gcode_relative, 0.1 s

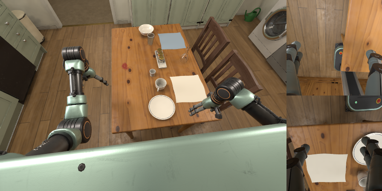R 313 -364 928, 0 0 -100, 0 100 0, 107, tips 0 -61 150, 12 63 150, -12 63 150. L 545 237 950, 0 0 -100, 0 -100 0, 126, tips 0 75 145, 12 -74 147, -12 -74 147. Camera 117 -9 1555, 47 -6 -88, -12 -99 0

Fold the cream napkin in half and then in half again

T1 G91 G1 X18.0 Y-4.5 Z-10.5 A0.0 B0.0 C-0.5 S118.3
T1 M100 (thumb) 0.0 -6.0 -1.4
T1 M100 (index) 0.0 4.0 -1.5
T1 M100 (middle) 0.0 4.0 -1.5
T2 G91 G1 X-0.4 Y-0.1 Z0.2
